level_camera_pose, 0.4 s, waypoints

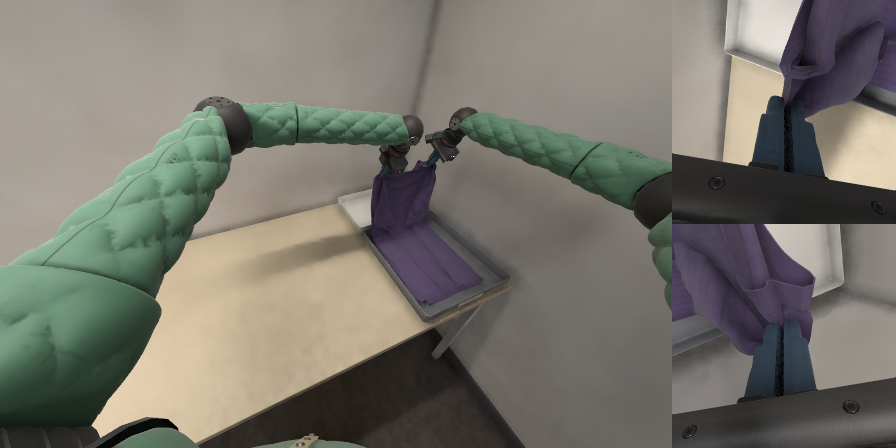R 386 422 861, -17 89 42, -35 -45 82, 3. L 180 421 774, -16 90 41, 34 44 -83, 3. Base. Camera 744, 0 66 75, 100 0 0
R596605465483589542465455582003 L545605443484590541534544417003 B500500500

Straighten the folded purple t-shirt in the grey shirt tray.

R598603460486592536464461585005 L547603438486592536535539415001
